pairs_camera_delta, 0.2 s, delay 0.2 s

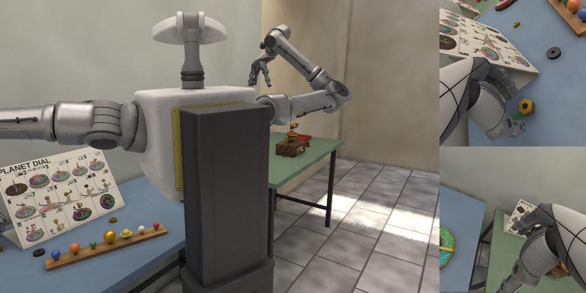R 181 -288 1417, 1 97 26, -53 -21 82, 104, tips 9 -10 133, 25 112 135, 7 113 135, -11 113 131. L -779 301 1030, 2 96 27, -67 21 -71, 44, tips 14 -21 134, 26 -81 135, 7 -81 135, -11 -44 71. Base. Camera 611, -1 -97 -26

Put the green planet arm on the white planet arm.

R: position x=+0 y=+0 z=+0 thumb thumb_x=+0 thumb_y=+0 thumb_z=+0 | L: position x=+13 y=+22 z=+15 rotation rx=-0.1 ry=-0.5 rz=-0.2 thumb thumb_x=+0 thumb_y=+0 thumb_z=+0 index index_x=+0 index_y=+0 index_z=+0 ring ring_x=+0 ring_y=+0 ring_z=-1
